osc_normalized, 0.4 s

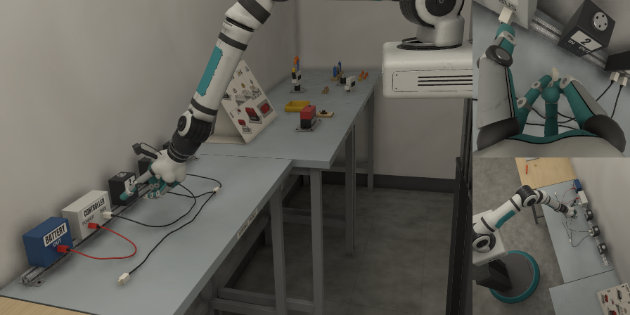R 772 127 74, 61 -9 -78, -46 -85 -26, 71, tips 0 -91 147, -13 4 122, 8 16 150, 13 -17 92, -4 -6 145. Base. Camera 178 1300 610, 27 -91 -33, -96 -26 -7

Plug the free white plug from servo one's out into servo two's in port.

[0.102, -0.036, -0.038, -0.071, -0.357, -0.233, 0.29, 0.000, 0.000, 0.000, 0.000, 0.000, 0.000, 0.000, 0.000, 0.000, 0.000, 0.000, 0.000, 0.000, 0.000, 0.000, 0.000, 0.000, 0.000]
